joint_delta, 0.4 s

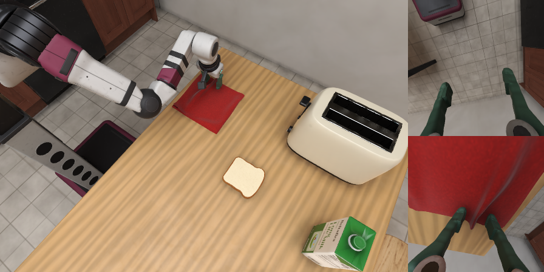R joints 15 41 95 41 -95 7, 451 -437 22, 21 1 -98, -1 100 0, 40. L joints 53 7 64 12 -115 14, 562 212 95, 0 0 -100, 0 100 0, 100. Torso joints 690. Camera -46 -757 730, 36 27 -89, 58 -82 -1

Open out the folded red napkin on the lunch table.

R500500499500501499461
